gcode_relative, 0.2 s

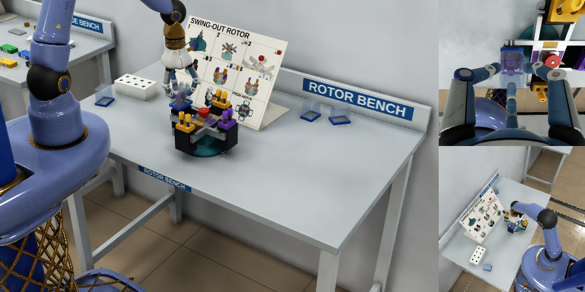R 416 -145 167, 3 0 -100, -51 -86 -2, 41, tips 0 -29 146, 25 16 146, -23 13 145. Base. Camera -783 -1144 943, 69 49 -53, 57 -82 -1

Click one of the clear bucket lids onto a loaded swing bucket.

G91 G1 X0.2 Y0.0 Z-5.9 A0.0 B0.0 C0.0 S26.0
